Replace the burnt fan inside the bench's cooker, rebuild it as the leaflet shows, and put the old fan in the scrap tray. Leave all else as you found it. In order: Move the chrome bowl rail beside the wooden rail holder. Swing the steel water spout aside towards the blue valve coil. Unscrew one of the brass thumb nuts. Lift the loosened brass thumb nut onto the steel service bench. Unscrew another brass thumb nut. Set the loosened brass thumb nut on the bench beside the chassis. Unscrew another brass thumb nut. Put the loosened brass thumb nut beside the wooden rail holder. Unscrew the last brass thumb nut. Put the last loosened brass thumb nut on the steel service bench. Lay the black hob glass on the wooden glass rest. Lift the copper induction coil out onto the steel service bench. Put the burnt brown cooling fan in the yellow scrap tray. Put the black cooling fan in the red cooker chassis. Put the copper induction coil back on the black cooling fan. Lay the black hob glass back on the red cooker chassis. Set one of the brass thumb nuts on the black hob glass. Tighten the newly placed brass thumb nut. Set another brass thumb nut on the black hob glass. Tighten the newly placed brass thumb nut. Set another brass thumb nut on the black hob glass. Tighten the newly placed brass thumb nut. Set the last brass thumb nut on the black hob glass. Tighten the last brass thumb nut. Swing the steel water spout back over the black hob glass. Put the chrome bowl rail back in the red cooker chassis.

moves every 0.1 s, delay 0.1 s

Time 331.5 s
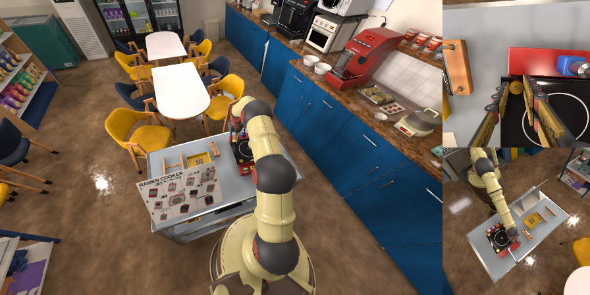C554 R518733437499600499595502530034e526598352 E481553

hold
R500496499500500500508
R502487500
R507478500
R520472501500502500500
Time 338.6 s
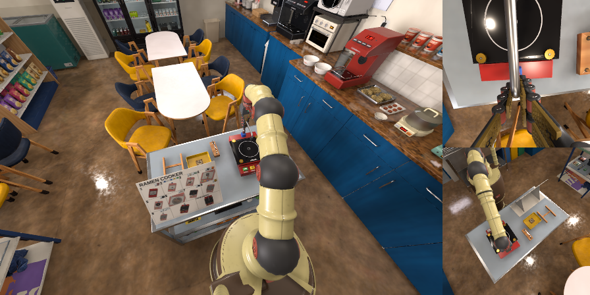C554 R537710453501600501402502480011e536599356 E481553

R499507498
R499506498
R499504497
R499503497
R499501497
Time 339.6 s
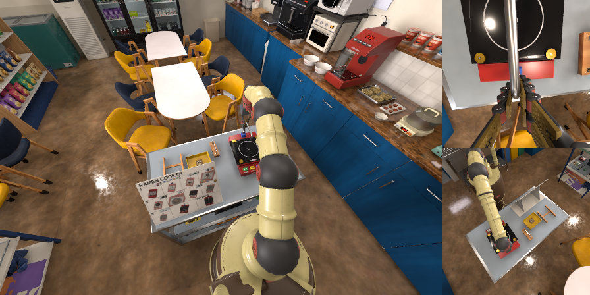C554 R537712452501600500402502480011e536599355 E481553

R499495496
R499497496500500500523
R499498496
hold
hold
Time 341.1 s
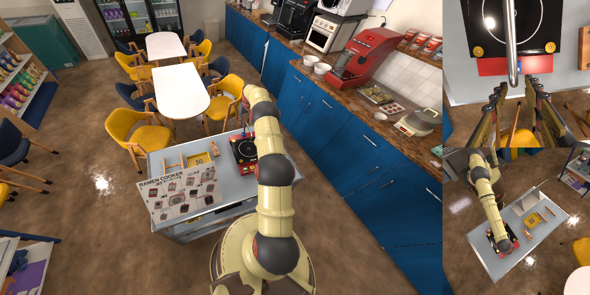C554 R534712459501600500402501480034e534607360 E481553

R474502497501499500503
R467503481501498500503
R461504472501498500503
R459504472500498500496
R458506474500498500500
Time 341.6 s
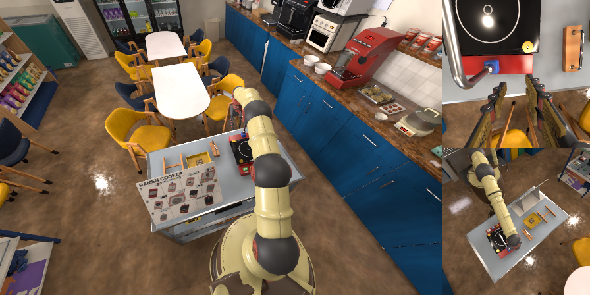C554 R517715452502600501403502477037e526601357 E481553

R457507475500498500500
R458504474500498500506
R460501473499498501500
R461502472499498501500
R461504473500498501500
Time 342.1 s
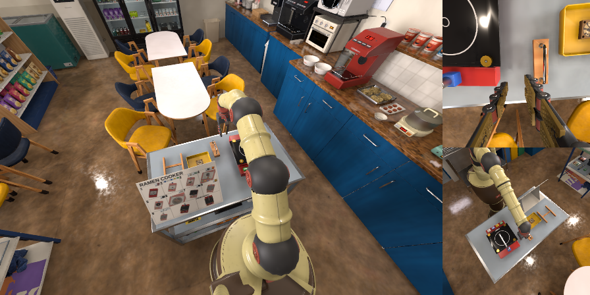C554 R494718438502600501404502473032e514594350 E481553

R467508477500498500500
R475510483
R485514489
R494514494
R499508497
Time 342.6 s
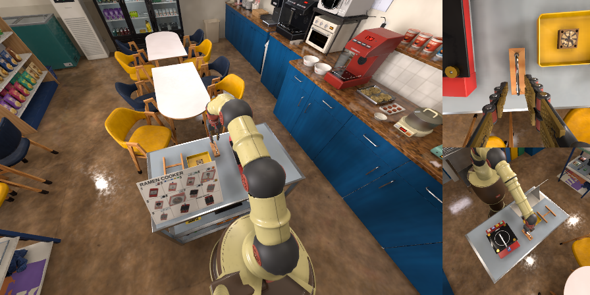C554 R483725430502600501404502471032e508595348 E481553

hold
Re500513502
R501498499
hold
hold
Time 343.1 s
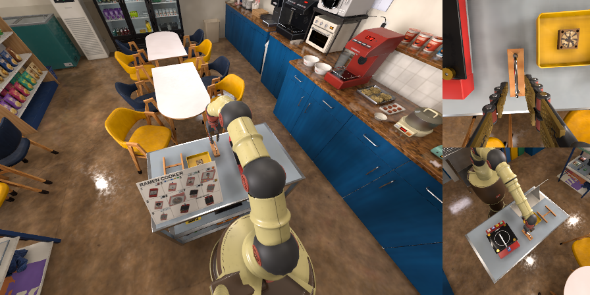C554 R482726430502600501404502471032e507596348 E481553

hold
hold
R503498500
hold
hold
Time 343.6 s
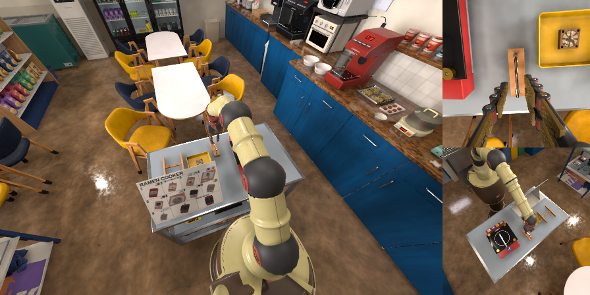C554 R483726430502600501404502471032e508596348 E481553

hold
R500507499
R499515499
R499519498
R500518499500500500468
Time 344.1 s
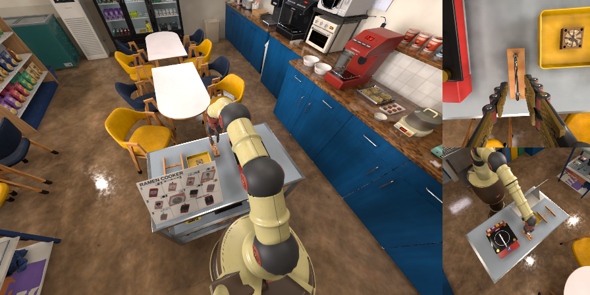C554 R482731430502600501404502471032e507600349 E481553

R502516498
R502513499
R501506499
hold
hold
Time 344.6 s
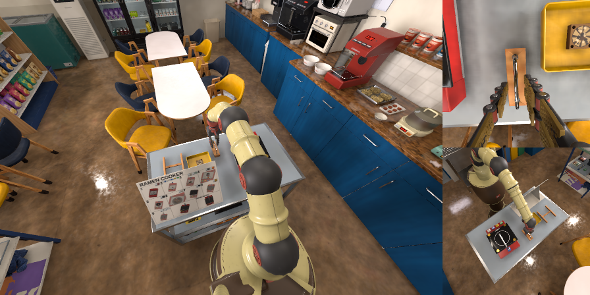C554 R482738430502600500404502471024e507604351 E481553

hold
R501499499
hold
hold
R501489499
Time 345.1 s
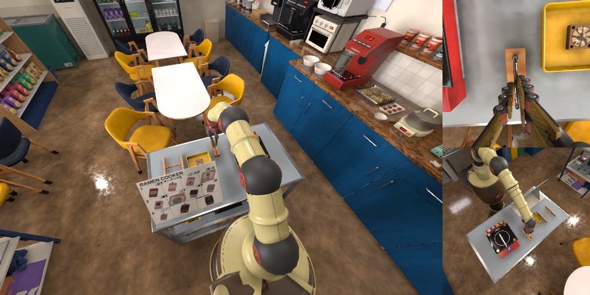C554 R482738430502600500404502471007e507604351 E481553

R501479499500501501500
R500469500500506501500
R502465498500511500500
R508465496500517500500
R517469492500523500500
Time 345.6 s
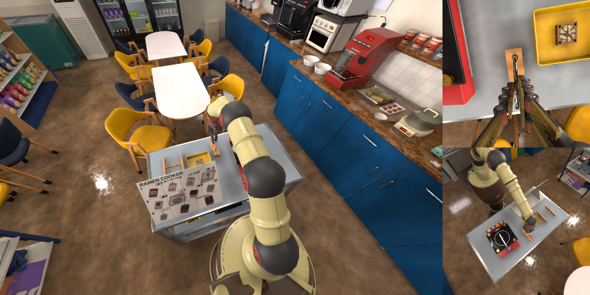C554 R483723430501600501401501487007e509593346 E481553

R530478486499527500500
R541485481499529500500
R546490476499528500500
R547491474500527500500
R547491474500527499500
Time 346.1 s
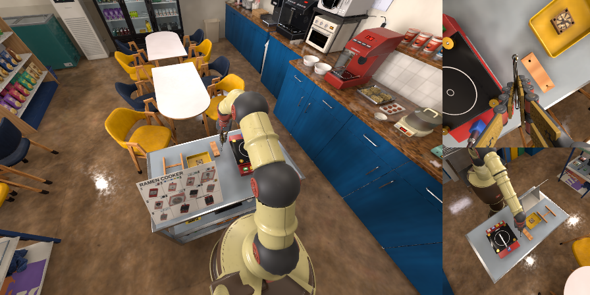C554 R503716419501600500408500538007e520580339 E481553

R546491475499527499500
R545492477499526500500
R546494476499526500500
R546493476499526499500
R545493476499526499500
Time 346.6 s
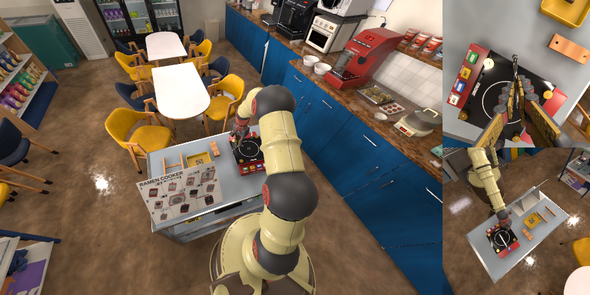C554 R527712407500600499438501579007e532571331 E481553

R544494476500526499500
R543496477500526499500
R536500480499521499500
R527504486499515499500
R515509492500509499500
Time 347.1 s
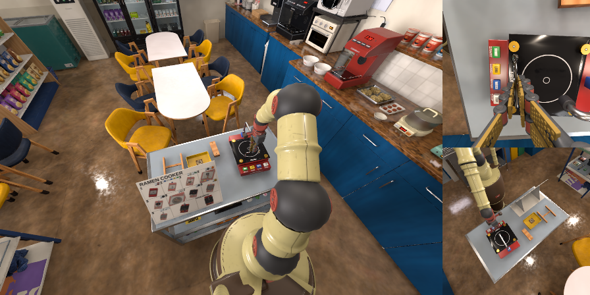C553 R548712398500600499476501597007e542567326 E481553

R506511496500504500500
R501507498
hold
hold
hold
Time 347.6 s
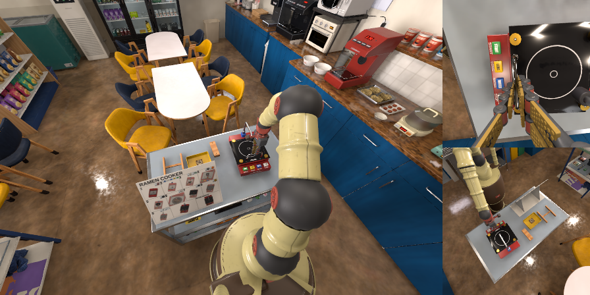C554 R550716397500600498479502598007e543568327 E481553

hold
hold
hold
hold
R498498498
hold
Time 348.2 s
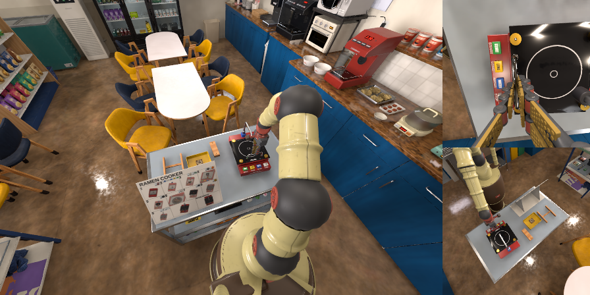C554 R550716397500600498479502598007e543568327 E481553

R498498498
hold
hold
hold
R502504499
R503510500501499500500
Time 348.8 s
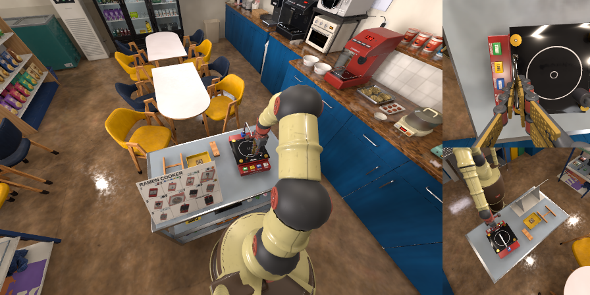C554 R549716397500600498479502598007e543569327 E481553

R502512499
R500509498
hold
hold
hold
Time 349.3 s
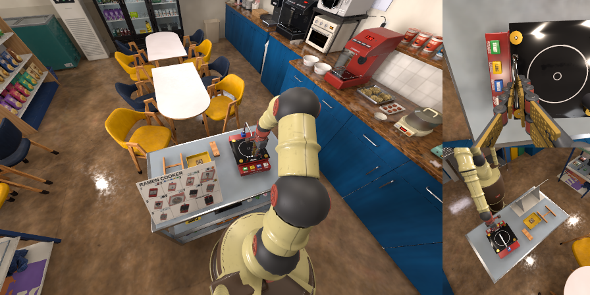C554 R550721397500600499478501598007e544571329 E481553

hold
R500503499
R499508498
R499508498
R499505498500500499525
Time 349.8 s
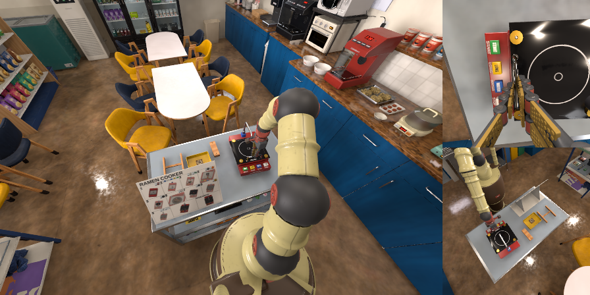C554 R550724397500600499478501598007e544573330 E481553

R500502498
R500501498
hold
hold
R500498499501500500500
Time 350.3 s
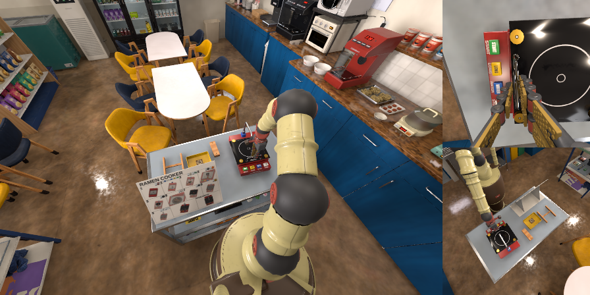C554 R550726397501600499478501598021e544574331 E481553

hold
hold
Re499507501
hold
hold
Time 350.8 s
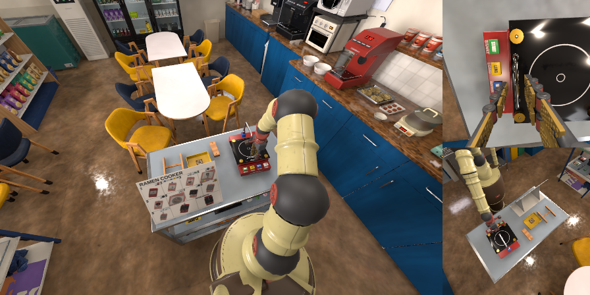C554 R550726397501600500478501598032e544574330 E481553

R499488498
R498477495500500500540
R497469485500500500540
R496468472500500500540
R495466465500500500540
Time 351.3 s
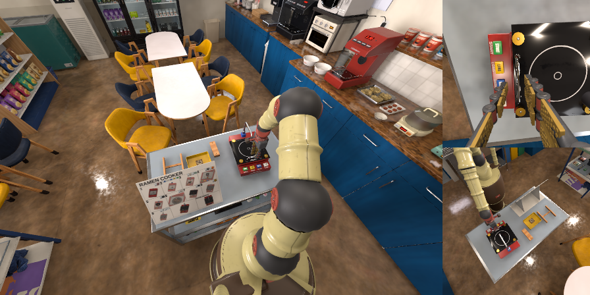C554 R549716392501600500478500598032e542565321 E481553

R495465463499500500540
R495465466499500500540
R495465468498500500540
R495466468498500500540
R496468468499500500540
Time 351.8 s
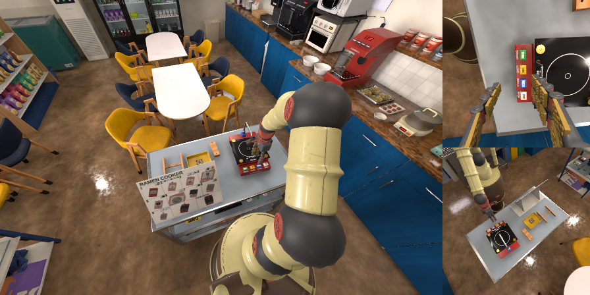C553 R547698375501600500478500598068e540551300 E481553

R497474473499500500537
R498481480
R499490490
hold
R500499500
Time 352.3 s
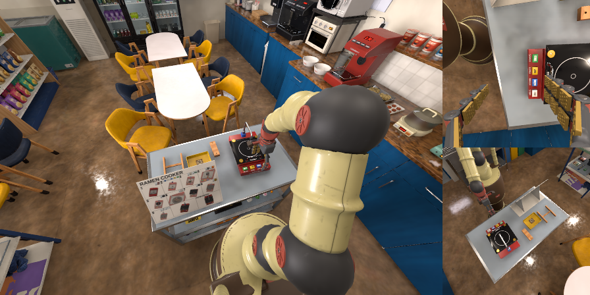C553 R546688365501600499478501598110e538546291 E481553

hold
hold
hold
R501498498
R501498498
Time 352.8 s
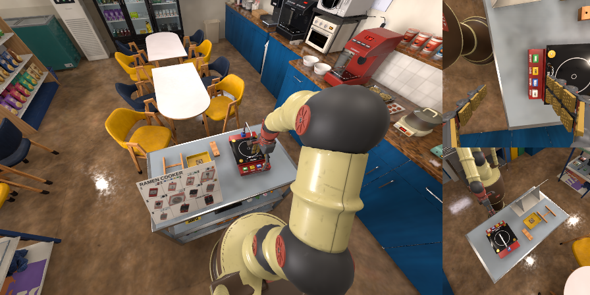C553 R546688365501600499478501598110e538546290 E481553

hold
hold
hold
hold
hold
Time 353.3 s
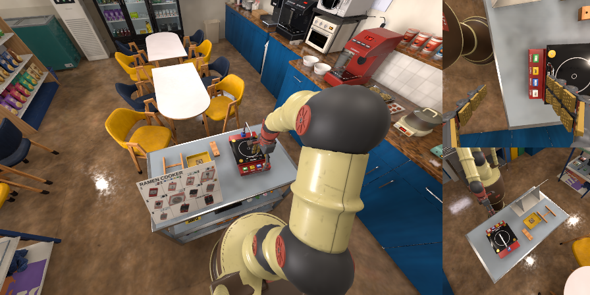C553 R546688365501600499478501598110e538546290 E481553

hold
hold
hold
hold
hold
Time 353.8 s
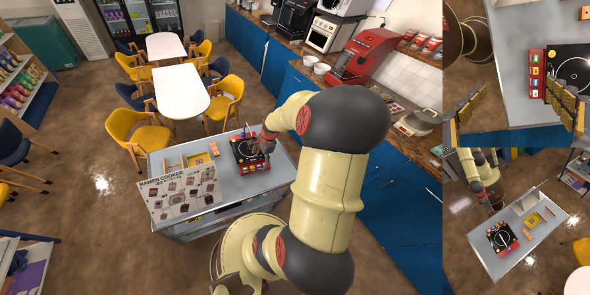C553 R546688365501600499478501598110e538546290 E481553

done
